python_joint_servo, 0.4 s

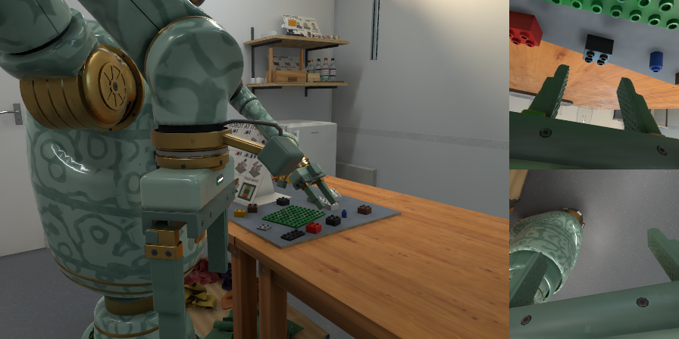R joints 13 137 -23 144 124 -50 46, 294 -373 205, 0 0 -100, 0 -100 0, 110. L joints 62 99 -94 122 -107 7 -8, 400 394 70, 61 -36 -71, 52 86 0, 54. Torso joints 257. Base. Camera 414 -681 386, -20 96 -20, 98 20 -1
right.servo_j([0.233, 2.397, -0.409, 2.508, 2.169, -0.874, 0.808])
right.gripper.move(0.110)
left.servo_j([1.078, 1.731, -1.642, 2.130, -1.862, 0.118, -0.144])
left.gripper.move(0.054)
torso.move(0.257)
base.move(0.000, 0.000, 0.000)

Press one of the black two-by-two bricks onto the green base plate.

left.servo_j([1.124, 1.689, -1.569, 2.152, -2.025, 0.441, -0.081])
left.gripper.move(0.046)
base.move(0.000, 0.000, 0.001)
